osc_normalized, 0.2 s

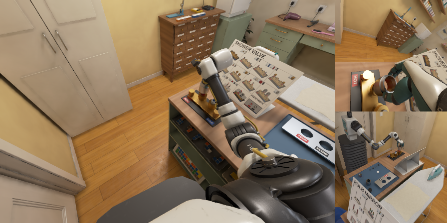R 527 -490 156, -1 -2 -100, 86 -52 0, 46, tips 15 15 125, 24 75 125, 6 77 126, -10 43 56, -22 42 51. Base. Head -25 50. Camera 66 -38 643, 57 -27 -77, -42 -91 0

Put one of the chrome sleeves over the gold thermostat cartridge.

[0.000, -0.002, -0.109, 0.000, 0.000, 0.000, 0.34, 0.000, 0.000, 0.000, 0.000, 0.000, 0.000, 0.000, 0.000, 0.000, 0.000, 0.000, 0.000, 0.000, 0.000, 0.000, 0.000, 0.000, 0.000, 0.000, 0.000]
